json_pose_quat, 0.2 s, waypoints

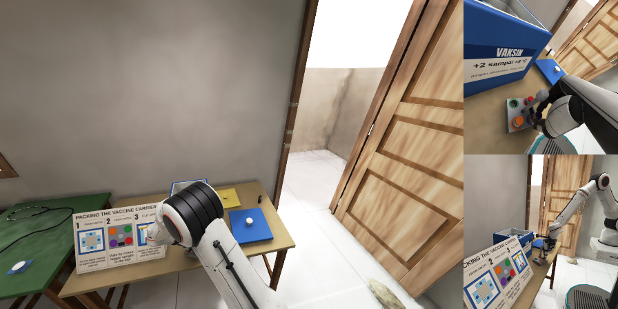R 559 165 81, 1 -2 -100, 34 -94 2, 5, tips 22 48 176, 23 84 178, 10 64 89, -14 60 80, -31 59 73. Base. Camera 29 131 899, 84 -26 -47, -30 -96 0
{"arm": {"position": [0.559, 0.165, 0.081], "rotation": [0.009, 0.985, 0.171, 0.001], "gripper": 0.005, "thumb": [0.022, 0.048, 0.176], "index": [0.023, 0.084, 0.178], "middle": [0.010, 0.064, 0.089], "ring": [-0.014, 0.060, 0.080], "little": [-0.031, 0.059, 0.073]}, "base": [0.000, 0.000, 0.000]}

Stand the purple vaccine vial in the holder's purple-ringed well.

{"arm": {"position": [0.558, 0.166, 0.062], "gripper": 0.000, "thumb": [0.022, 0.058, 0.174], "index": [0.024, 0.074, 0.175], "ring": [-0.015, 0.060, 0.080], "little": [-0.030, 0.059, 0.073]}}
